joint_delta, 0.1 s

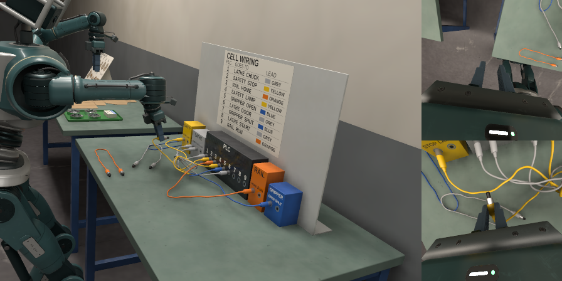R joints 93 11 -101 88 -105 76 80, 511 9 100, 32 0 -95, 0 -100 1, 13. L joints 151 76 -121 116 115 -110 40, 326 358 316, 1 0 -100, 0 -100 0, 28. Torso joints 412. Base. Camera -65 -1388 572, 48 83 -29, 88 -47 11

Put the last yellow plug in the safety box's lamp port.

R501502501503500501501487 L501500501502501499502500 B521516500
